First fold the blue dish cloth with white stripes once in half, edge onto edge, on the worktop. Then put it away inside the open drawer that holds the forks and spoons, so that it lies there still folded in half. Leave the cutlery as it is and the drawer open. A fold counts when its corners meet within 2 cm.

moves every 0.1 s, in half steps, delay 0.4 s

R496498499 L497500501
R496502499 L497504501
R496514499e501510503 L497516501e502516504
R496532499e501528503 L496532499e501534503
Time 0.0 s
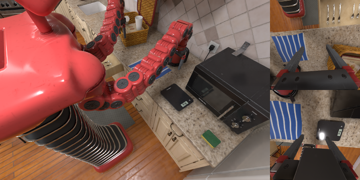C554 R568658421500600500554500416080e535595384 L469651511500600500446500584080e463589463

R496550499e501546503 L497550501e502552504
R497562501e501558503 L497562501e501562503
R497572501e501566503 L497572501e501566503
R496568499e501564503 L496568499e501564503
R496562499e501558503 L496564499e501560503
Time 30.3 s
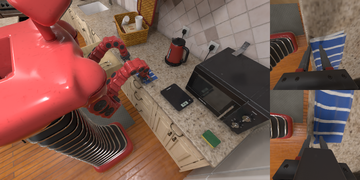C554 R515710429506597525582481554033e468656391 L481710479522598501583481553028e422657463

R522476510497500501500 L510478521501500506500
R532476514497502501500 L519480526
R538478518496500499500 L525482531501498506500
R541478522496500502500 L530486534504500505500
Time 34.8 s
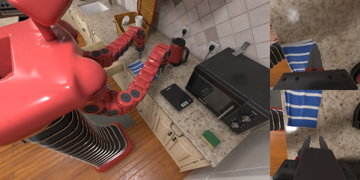C554 R548694436501599512584493554030e519633388 L508708502500600499584501555000e480630461

L498510503
hold
hold
hold
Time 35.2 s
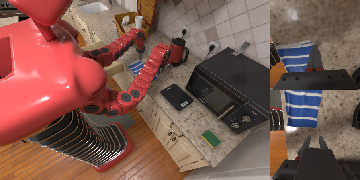C554 R548694436501599512584493554030e519633388 L509712502500600500584500554000e481632462

hold
hold
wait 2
L497500498
hold
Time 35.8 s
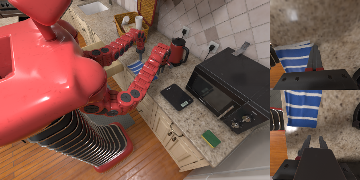C554 R548694436501599512584493554030e519633388 L509714502500600500584500555000e481633462

L497502498
hold
L496502499
L497502501
L496502499
L496502499
hold
L497502498
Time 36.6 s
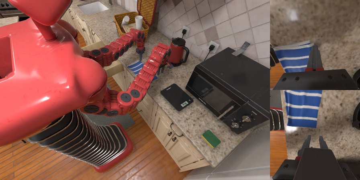C554 R548694436501599512584493554030e519633388 L509714502500600500584500555000e481633462

hold
hold
hold
hold
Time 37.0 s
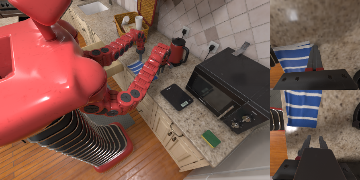C554 R548694436501599512584493554030e519633388 L509715502500600500584500555000e481633463

L496500499
L496502499
L496504499
hold
L497504498
hold
L496502499
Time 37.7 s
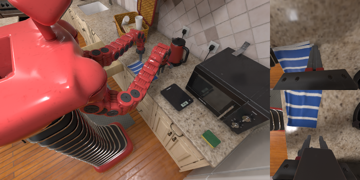C554 R548694436501599512584493554030e519633388 L509715502500600500584500555000e481634463

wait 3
L494502498
L491502499
L490502501
L487502501
L487502501
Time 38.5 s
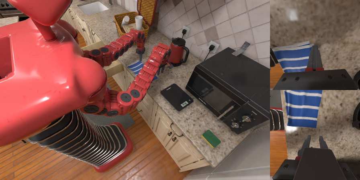C554 R548694435501599512584493554030e519633388 L509715502500600500584500554000e481634463

L486502500
L486502500
L484502502
L486502503
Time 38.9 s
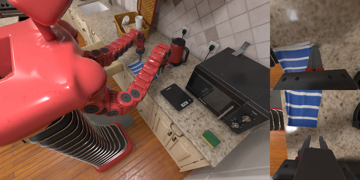C554 R548694435501599512584493554030e519633388 L508715502500600500584500555000e480634463

L487502501
L489502502
hold
hold
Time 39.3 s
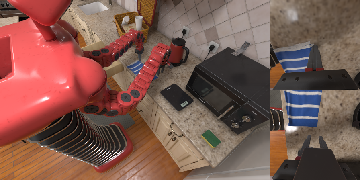C554 R548694435501599512584493554030e519633388 L507715503500600500584500555000e480634462

hold
L494496501
L494492501500502500500
L496490502500506500500
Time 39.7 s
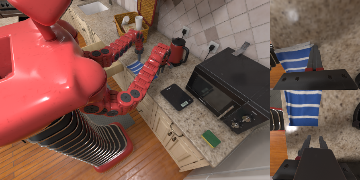C554 R548694435501599512584493554030e519633388 L506715503500600500584500555000e479634462

L496488502500508500514
L493488503501512498510
L491490503501518498500
L491492503500526500500
L488494504500532500500
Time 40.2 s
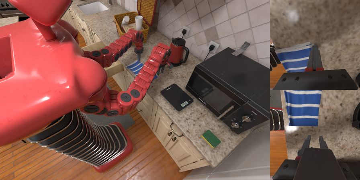C554 R548694436501599512584493555030e519633388 L505715503500600500585500553000e479634462

L485496505500534500500
L486498507500536500500
L484500506500534500500e499496509
L487500506498532499500e505480508
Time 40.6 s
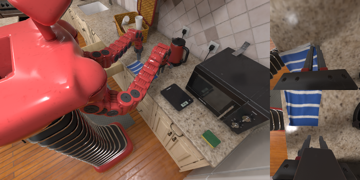C554 R548694435501599512584493554030e519633388 L504713504500600500590500543010e478635462

L490500505498528499500e505482508
L491502503500528500500e501496506
L491502503500526500500
L490504505500526500500
